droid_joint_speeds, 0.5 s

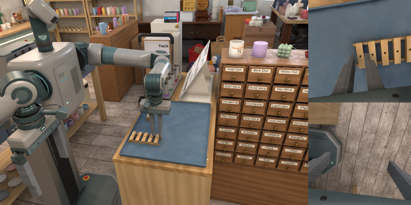R joints 103 94 -70 135 -66 113 -134, 306 -472 238, 0 0 -100, 0 -100 0, 128. L joints 82 12 -84 104 83 -96 -3, 524 -37 57, 0 0 -100, -100 6 0, 20. Torso joints 687. Camera 703 -872 715, -18 85 -50, 98 18 -6

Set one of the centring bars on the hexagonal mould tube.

[0.00, 0.00, 0.00, 0.00, 0.00, 0.00, 0.00, 0.00, -0.07, 0.01, -0.04, 0.00, -0.09, 0.06, -0.03, 0.85, 0.000]
